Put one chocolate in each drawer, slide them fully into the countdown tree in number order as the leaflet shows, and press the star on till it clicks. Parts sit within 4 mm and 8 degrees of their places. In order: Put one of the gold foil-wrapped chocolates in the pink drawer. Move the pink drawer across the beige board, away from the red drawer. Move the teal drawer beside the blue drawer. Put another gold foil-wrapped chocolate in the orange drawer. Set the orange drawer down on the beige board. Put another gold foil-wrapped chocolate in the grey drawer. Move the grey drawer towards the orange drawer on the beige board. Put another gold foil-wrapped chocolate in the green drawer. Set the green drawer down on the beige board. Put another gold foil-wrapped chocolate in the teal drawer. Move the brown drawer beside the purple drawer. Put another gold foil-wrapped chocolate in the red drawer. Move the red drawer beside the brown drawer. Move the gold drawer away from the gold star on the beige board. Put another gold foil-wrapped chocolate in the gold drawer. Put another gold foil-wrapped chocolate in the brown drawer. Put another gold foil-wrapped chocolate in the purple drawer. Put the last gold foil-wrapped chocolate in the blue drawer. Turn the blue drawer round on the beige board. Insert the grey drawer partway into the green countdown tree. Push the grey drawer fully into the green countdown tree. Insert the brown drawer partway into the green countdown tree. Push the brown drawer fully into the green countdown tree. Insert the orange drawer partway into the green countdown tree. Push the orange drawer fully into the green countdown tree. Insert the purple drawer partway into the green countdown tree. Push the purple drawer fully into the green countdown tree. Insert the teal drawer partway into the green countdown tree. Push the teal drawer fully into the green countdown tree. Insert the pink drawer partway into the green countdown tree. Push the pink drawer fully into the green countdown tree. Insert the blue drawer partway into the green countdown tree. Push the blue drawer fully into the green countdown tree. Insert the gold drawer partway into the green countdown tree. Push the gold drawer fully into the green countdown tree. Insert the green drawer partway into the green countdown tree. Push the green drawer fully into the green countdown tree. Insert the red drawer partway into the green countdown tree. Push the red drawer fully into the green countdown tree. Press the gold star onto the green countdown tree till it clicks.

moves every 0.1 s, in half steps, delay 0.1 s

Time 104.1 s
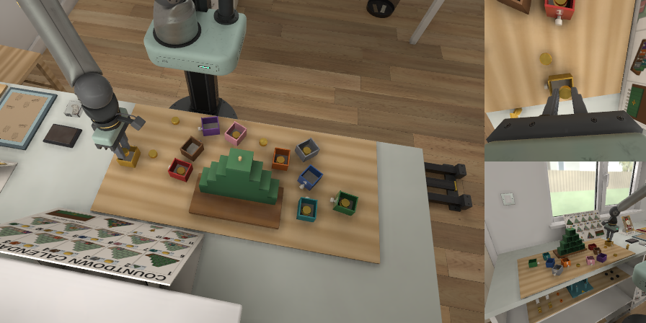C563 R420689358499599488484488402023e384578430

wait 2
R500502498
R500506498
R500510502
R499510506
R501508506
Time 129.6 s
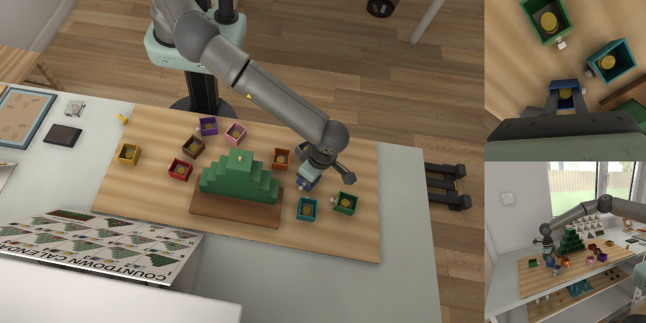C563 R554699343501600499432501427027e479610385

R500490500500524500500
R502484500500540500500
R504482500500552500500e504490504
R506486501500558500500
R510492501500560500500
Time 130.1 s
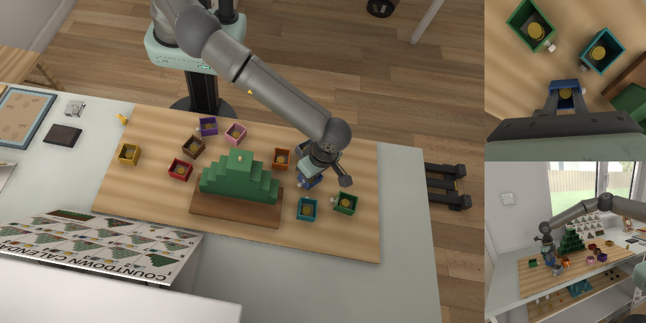C563 R554696342501600499414501449027e479608386

R514494503500562500500
R514496501500562500500
R512500499500560500500
R508510501500556500500
R504514500500548500500
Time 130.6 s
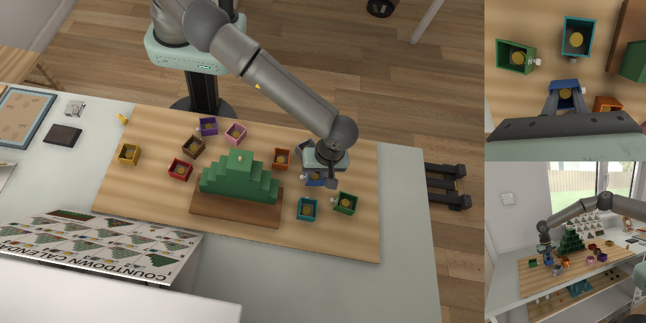C563 R557694342500600499400500505027e484606389

R502512498500536500500
R500512500500522500500e498510496
R500514502e496510496
R500512500
hold
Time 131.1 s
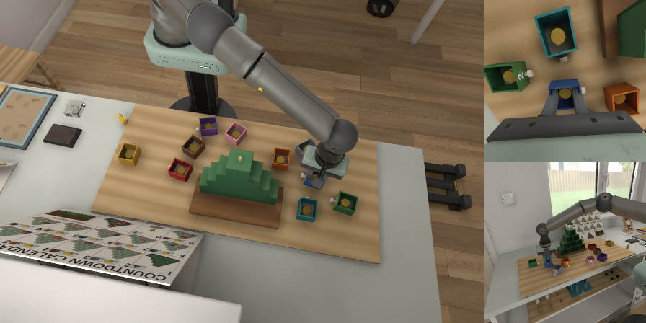C563 R557699342500600499406500534027e486608389

hold
R500500500500500498497
hold
hold
hold
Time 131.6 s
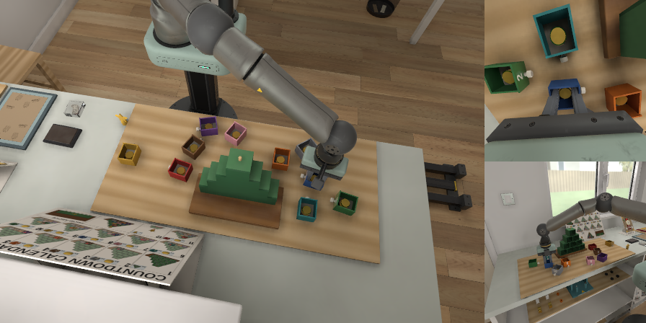C563 R558699342501600499406501534024e486608389

R500498500
R500488500
R500476500500500500504
R500470500
R498468500500500502497
R498470500
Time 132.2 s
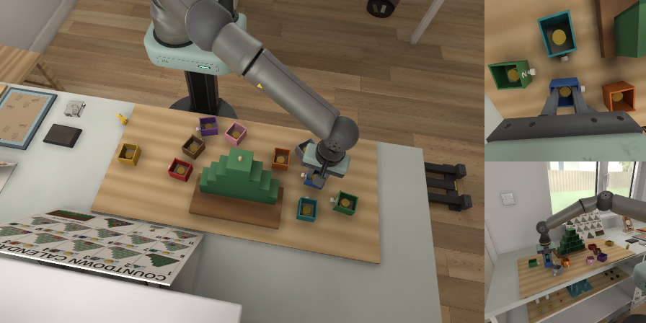C563 R558694342501600499406501534027e485606390

R500478500
R500490500
hold
hold
R500500500500500500504
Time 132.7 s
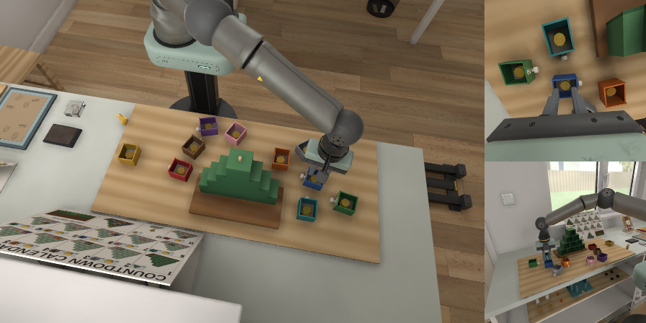C563 R557689342500600498406501534024e485603391

hold
R500500500500500500497
hold
hold
hold
Re485514488
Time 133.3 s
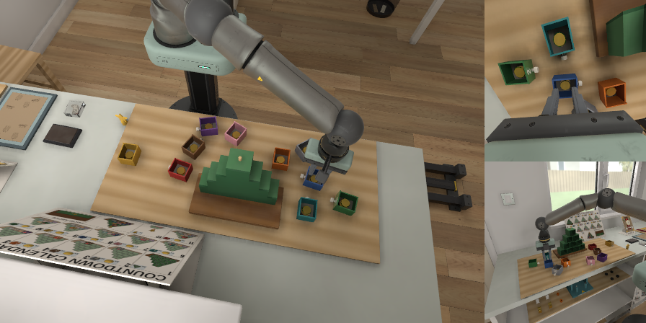C563 R558689342500600498406501534025e485603391

Re476526480
Re476534478
Re478532482
Re480534482
Re482540482
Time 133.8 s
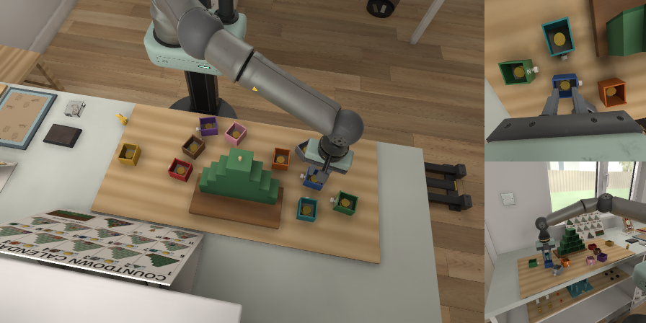C563 R557689342500600498406501534025e480610386

R500502500e481542484
Re487540487
hold
hold
hold
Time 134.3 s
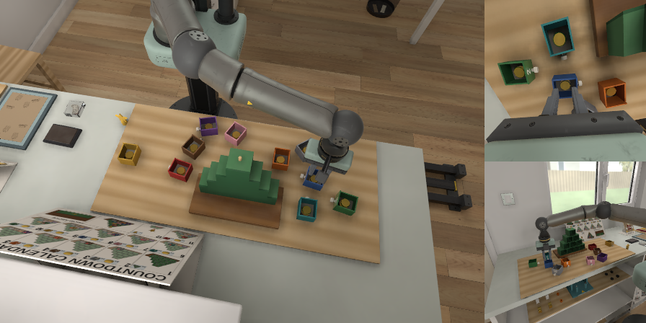C563 R557690342500600498406501534025e476619382

hold
R502490516494510501538
R503480532485524507500
R504482547477536512500e507454515
R505490555472544515500e524458520
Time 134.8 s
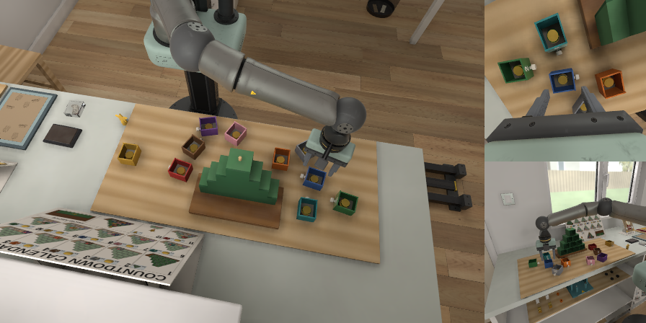C563 R558687348494599488413501549063e477612384

R502494559472548519500e543464528
R500496558474548522500e557474532
R500498558478546522500
R501502554482540522500
R502510542488530517500
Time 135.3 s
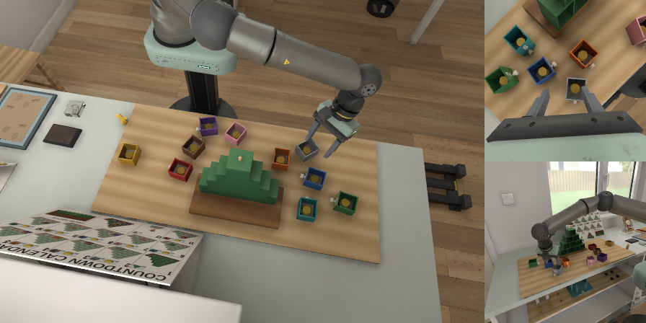C563 R558685363469592474439502579063e488606391

R501516528493520511500
R499512514497510506500
hold
R500500502
hold
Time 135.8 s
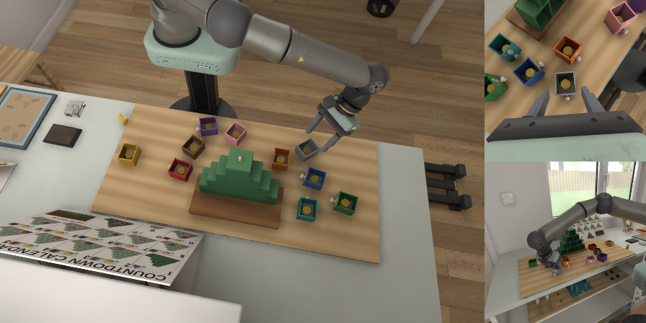C563 R557688368459588475449501586063e496608395

hold
hold
R502516500
R502532500
R502538500e507526495
R500536500e505526494
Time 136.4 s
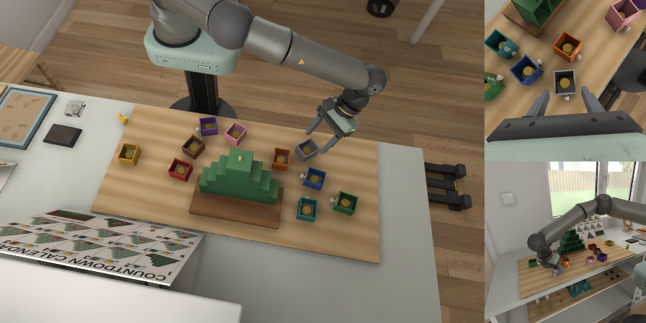C563 R558691368459588475449501586063e497610395

R500530498e504520496
R500520500
R500510500
hold
R500500500
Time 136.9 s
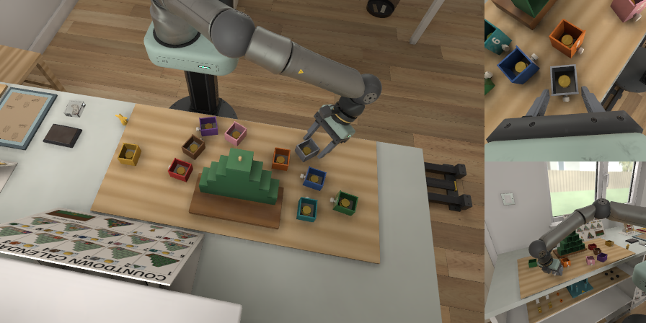C563 R558698368459588475449501586063e498614394

hold
R500500500500500502481
hold
R500500500500500500500
hold
R500496500
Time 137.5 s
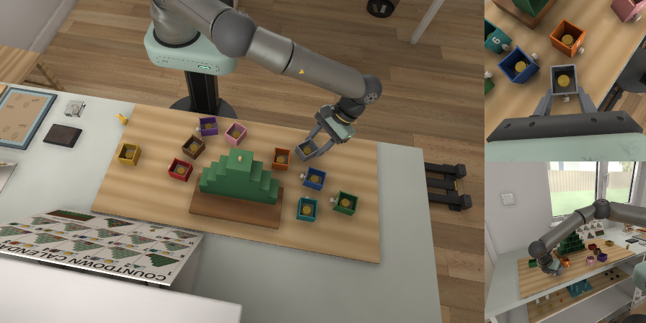C563 R558698368459588475449501586046e498614394

R496472500
R488442499
R466424495500494502500e458446494
R441424488498486502500e435434488
R415446482498480504500e417432486
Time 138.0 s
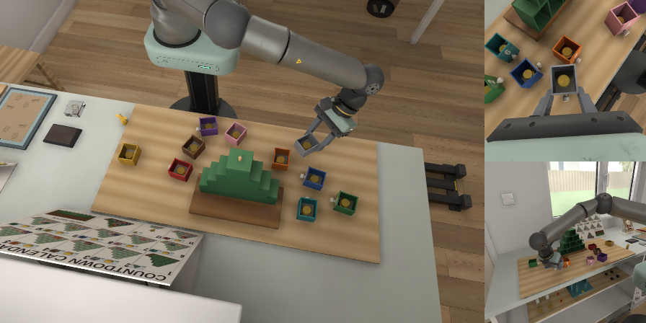C563 R554687368459587474447501585046e493607394

R401472480497476506500e409440487
R393494480495472506500e407450489
R389506483495470506500e406454495
R391514487495470508500e409460501
R394520492493468505500e413464506
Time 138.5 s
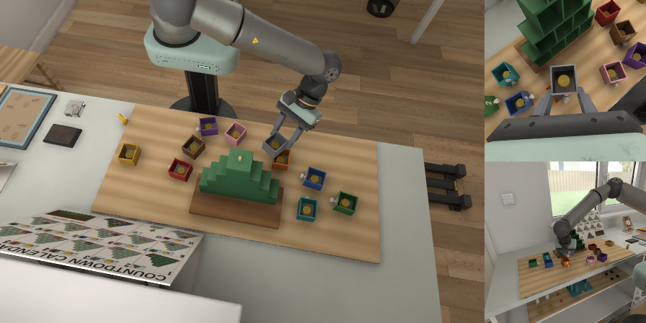C563 R524681362464584459426501567046e463588391

R396526496493468505500e417468508
R396530498495472506500e423474511
R404534499496476504500e429482511
R414532496496480502500e437490510
R439528488498486502500e455500504
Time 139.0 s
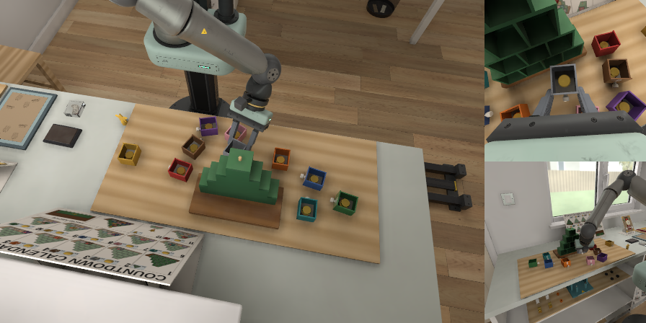C563 R499688361473580447411501546046e445582393

R464522482500494502500e474508497
R483512488500498502500
hold
hold
hold
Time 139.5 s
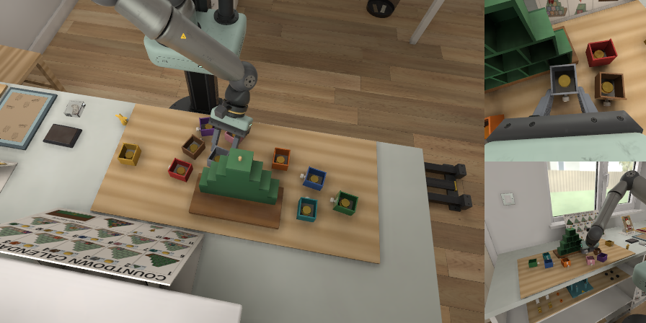C563 R489693358476579444408500540046e438583393

R501502494
R499502490500500498500
R497504490
R497504490
R501504490
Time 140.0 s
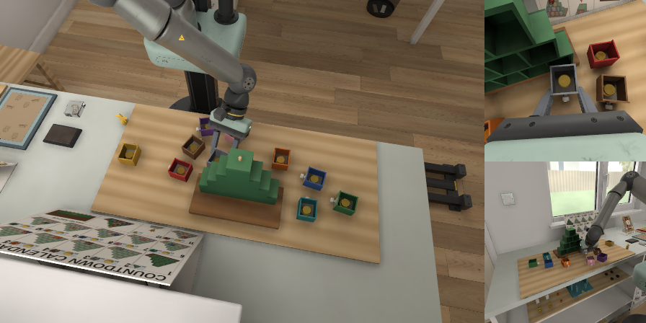C563 R489693356477580444408501540046e437583393

R505504492
R505504494500496500500
R503502492500492500500
R499498492502488500500
R495496487504484498500
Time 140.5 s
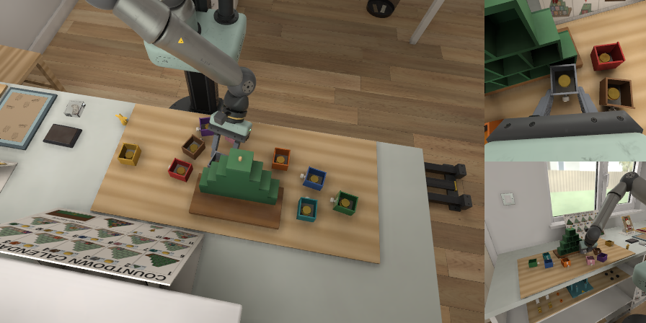C563 R490694355478580444407501537047e437584392

R491494485508480497500
R490492483511480495500
R490492483513482495500
R490494483512486497500
R492496481510490497500
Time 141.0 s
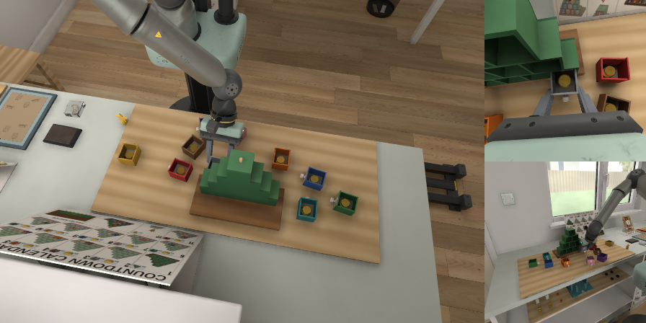C563 R487693350491586450402501519046e427581397

R494498481508494499500
R496500483
R497500486
hold
R500500498
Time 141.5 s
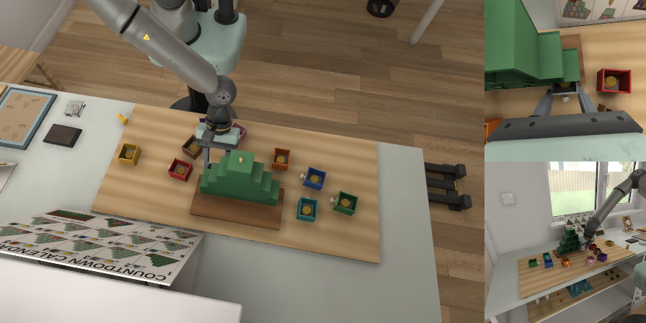C563 R486692346493588453401501517046e425581397

hold
hold
R500500500500500500508
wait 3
R500502502
R501506510
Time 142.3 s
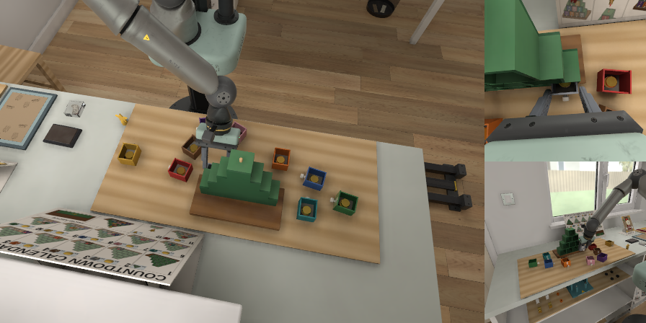C563 R486693346493588453401501517054e425581397

R504510520e498506496
R506512525
R504510520
R503506512
hold
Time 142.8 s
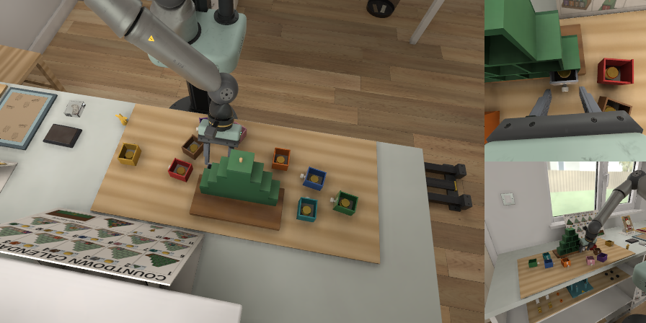C563 R487695351493588453401501517054e426582396

hold
hold
R500500500498500500460
R500500500498500500460
R500500500500500500460
R500500498500500500485
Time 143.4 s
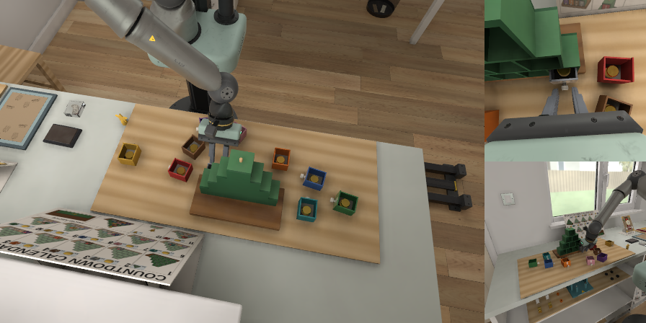C563 R487695351493587452401501517014e426582396

hold
hold
R498500498
R499500492
R497498486
R498498484
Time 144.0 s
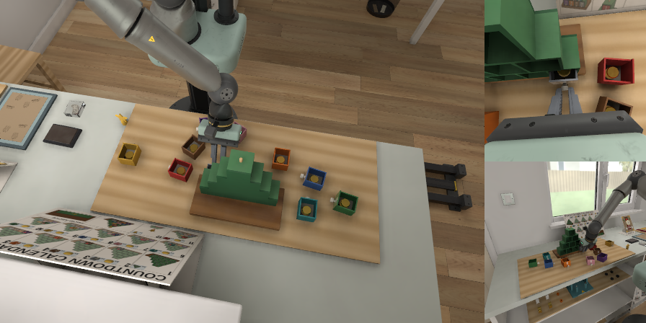C563 R487695350493587452401501517012e426583396

R497500486
R497500488
R499500492
R499500494
hold
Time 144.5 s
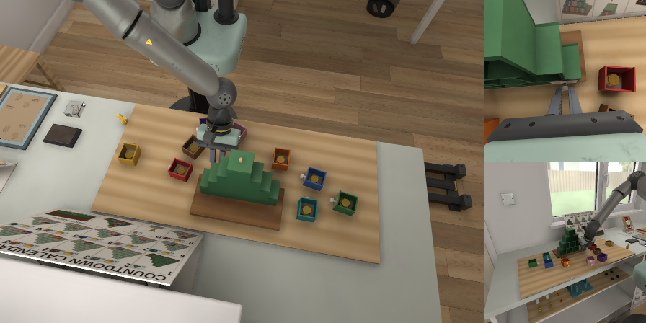C563 R486695347493587452401501517012e425583395

R500500498
hold
hold
R500500500500500500510
hold
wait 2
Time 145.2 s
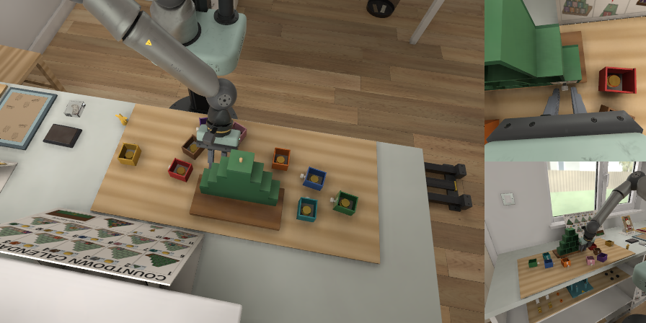C563 R486695346493587452401501517022e425583395

hold
R499496506
R501490512
R502482518
R504478520
R503484512
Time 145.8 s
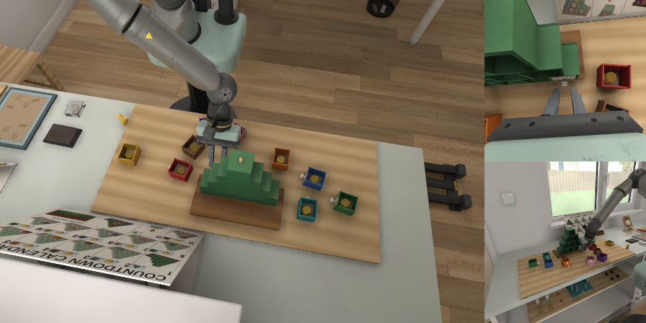C563 R487692349493587452401501517022e425581397

R502496504
hold
hold
R494490523500500500540
R485480549500502500540e490472525
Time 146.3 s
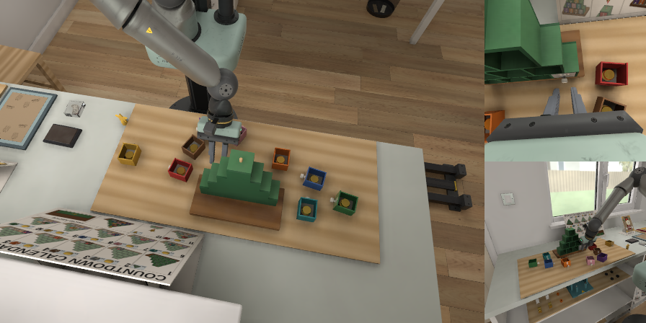C563 R486690352493588452401501517033e425578400

R466472561500518500530e486462537
R446472563502536500500e490458543
R440480558502546500500
R447492547500548500500
R463510531500536500500
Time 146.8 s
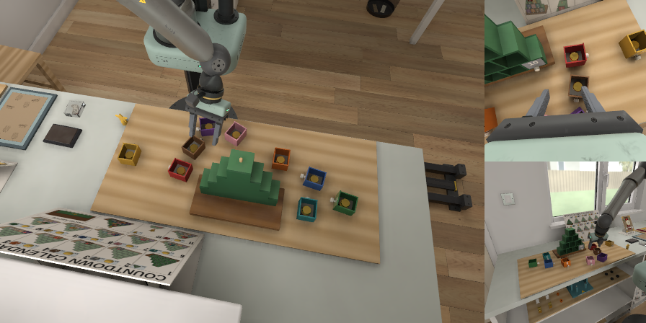C563 R474684367480588456410501543063e423569408

R478524518500522502500
R491518507
R498506502502504500500
hold
R500500500500500500500
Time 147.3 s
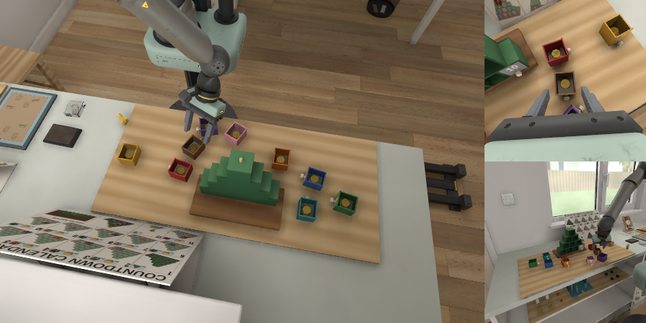C563 R470688370474588460417501556063e424570407

hold
R500502500
R502516500
R502530500
R500538500e501532470
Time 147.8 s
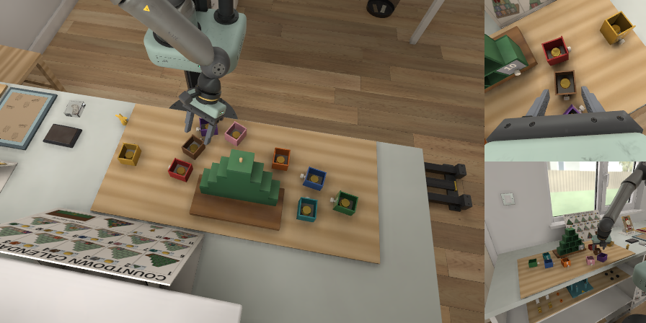C563 R470690371474588460417501556063e425571406

R502538502e501534470
R500530500e502526476
R500520500
R500510500
hold
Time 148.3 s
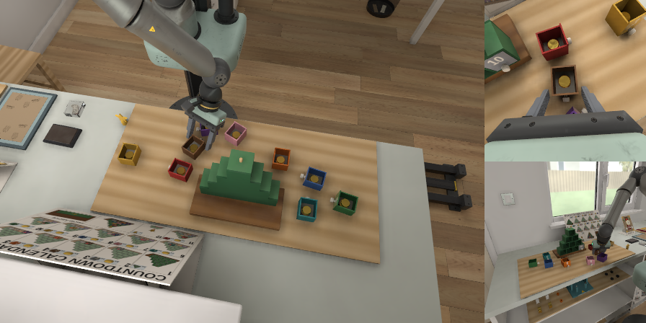C563 R470698371474588460417501556063e425578399

R500500500
hold
R500500500500500500481
hold
hold
hold
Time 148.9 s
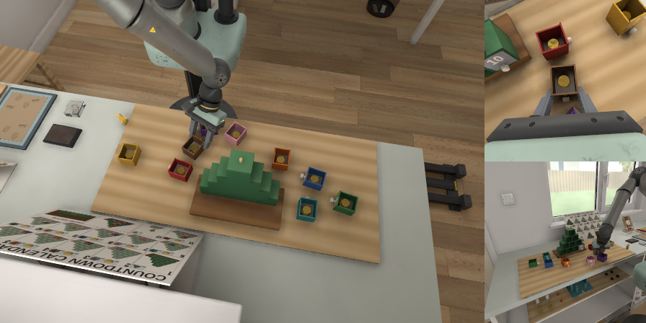C563 R470698371474588460417501556046e425579399

R500498500500498500500
R506480497498492502500
R517464490496482502500
R540464478494468503500
R564474466491456505500
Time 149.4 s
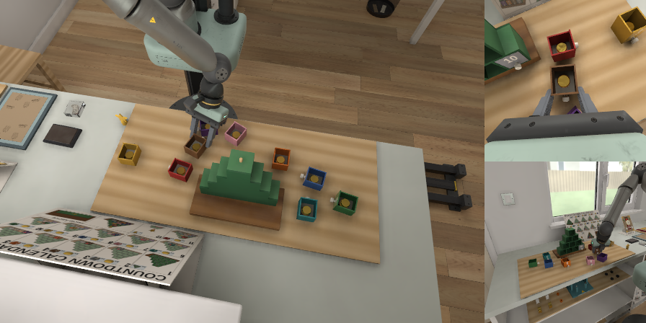C563 R473693369477586455412501547046e426575401

R580486466490450503500
R581494470488448503500e520516482
R577500475488452501500
R569504477490460499500
R543510474492472499500
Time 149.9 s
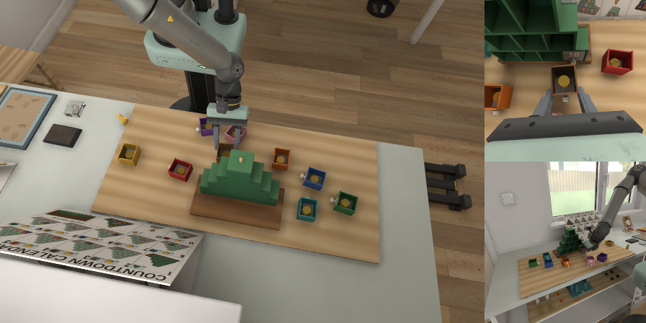C563 R497691360501580440400501500046e433578398

R519512474496484500500
R504508484
R501502494500498500500
R500500500
hold
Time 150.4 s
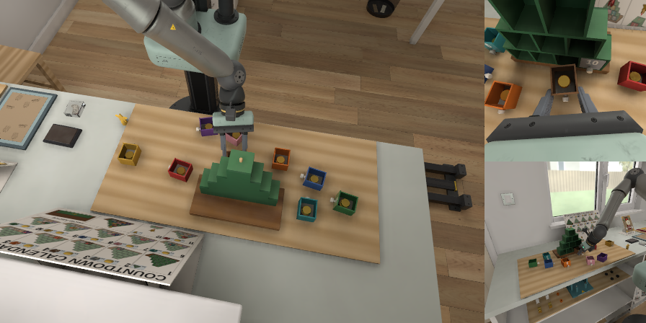C563 R499692356505579439400501492046e433580396

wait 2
R499502494
R497504488
R497504488
R499504490
R497506492
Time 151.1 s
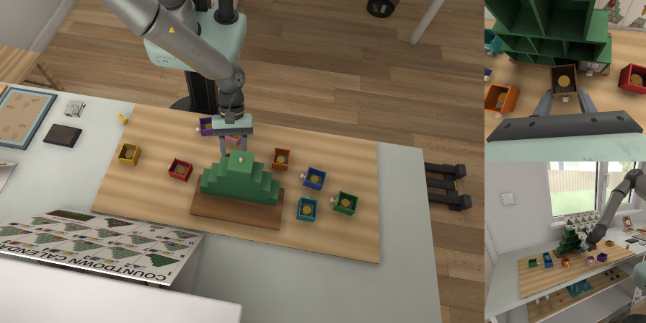C563 R499693354505579439400501492046e432581395

R492506495
R492502495500504500500
R494500495502508500500
R501500492504512500500
R503498488506516501500
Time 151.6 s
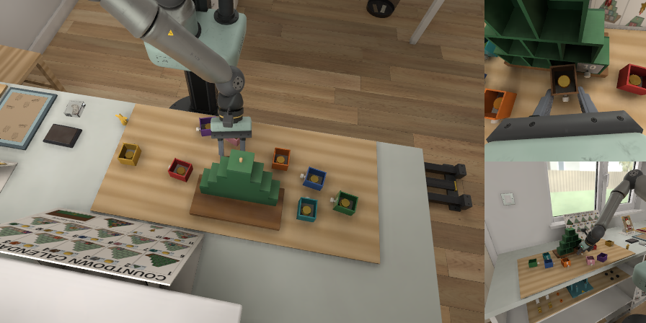C563 R498694352502580440400501497046e433582395

R504496482508520499500
R504494482512520499500
R504494482514516499500
R504494480512514497500
R502496480510510497500
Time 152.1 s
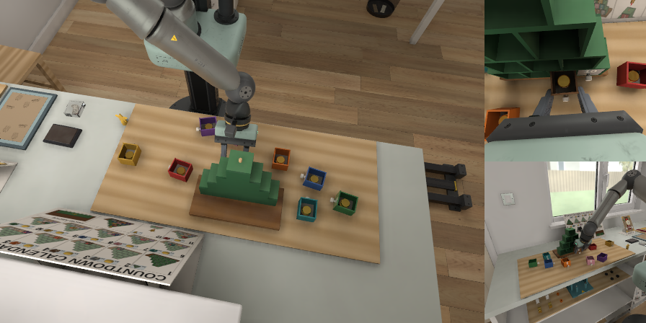C563 R499693347494586449401501514046e436582394

R500496480508506499500
R500498484
R499500486
hold
R498500498
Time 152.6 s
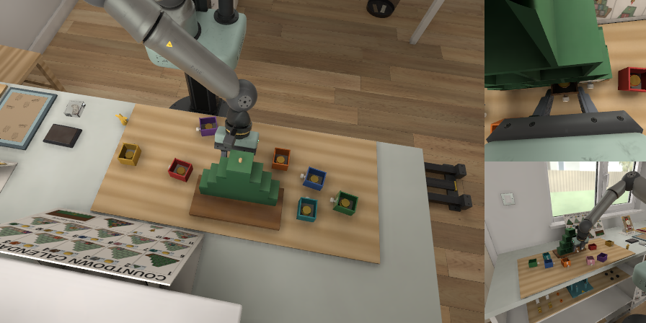C563 R498692343493588453401501517046e435583393

hold
R500500500
R500500500500500500508
hold
hold
hold
